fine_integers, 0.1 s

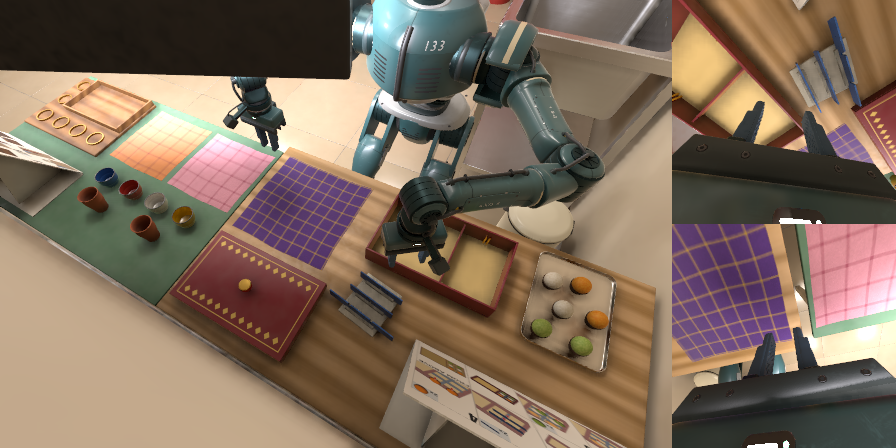R 382 -265 122, 0 0 -100, 0 -100 0, 26. L 526 207 135, 0 0 -100, 61 -79 -1, 53. Base. Camera 860 268 785, -44 -31 -85, -51 86 -5
38207,-26513,12220,31398,-12,25,2622,52639,20689,13530,-29687,-10092,43,5342,0,0,0

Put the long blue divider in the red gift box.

38207,-26524,12163,31405,-11,7,2622,57702,18970,11030,-27753,-14617,-79,2042,-2,1,0
